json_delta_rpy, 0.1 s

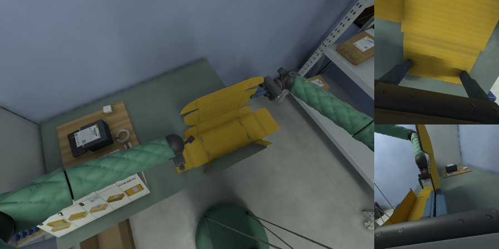R 673 -323 956, 4 100 0, 100 -4 -2, 2. L 590 112 815, 0 -1 -100, -100 5 0, 108. Base. Camera 393 127 1655, 37 -14 -92, -43 -90 -3

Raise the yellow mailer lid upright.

{"right": {"position": {"x": -6.6, "y": 0.3, "z": 1.5}, "rotation": {"roll": -0.1, "pitch": -3.3, "yaw": 0.1}, "grip": 0.00}}
